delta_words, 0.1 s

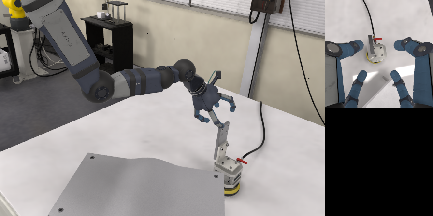R 227 532 903, 58 76 28, 6 30 -95, 81, tips 0 -49 147, 48 0 147, 0 48 147, -48 0 147. Base. Camera 888, 2 49 87, 100 -4 0

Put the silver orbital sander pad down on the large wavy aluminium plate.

R down 21 tipaway 0t500500500i500500500m500500500r500500500 B500500500
